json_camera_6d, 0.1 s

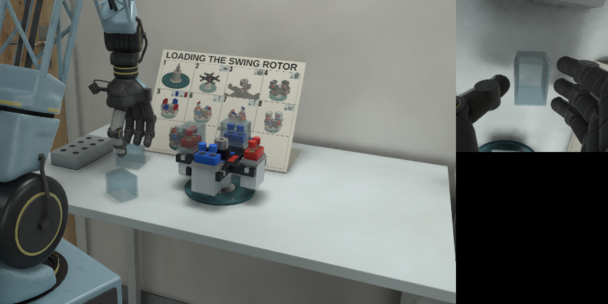R -255 -24 1304, -3 92 38, 31 -36 88, 57, tips 0 -41 176, 30 39 178, 0 39 178, -30 39 178. Base. Camera 514, 3 -93 -36
{"arm": {"position": [-0.255, -0.024, 1.304], "rotation": [-0.951, -0.143, 0.275, 0.309, -0.358, 0.881], "gripper": 0.057, "thumb": [0.000, -0.041, 0.176], "index": [0.030, 0.039, 0.178], "middle": [0.000, 0.039, 0.178], "ring": [-0.030, 0.039, 0.178]}, "base": [0.000, 0.000, 0.000]}

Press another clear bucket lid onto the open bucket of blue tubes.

{"arm": {"position": [-0.256, -0.019, 1.306], "rotation": [-0.951, -0.143, 0.275, 0.309, -0.358, 0.881], "gripper": 0.058, "thumb": [0.000, -0.042, 0.176], "index": [0.030, 0.039, 0.178], "middle": [0.000, 0.040, 0.178], "ring": [-0.030, 0.040, 0.178]}, "base": [0.000, 0.000, 0.000]}
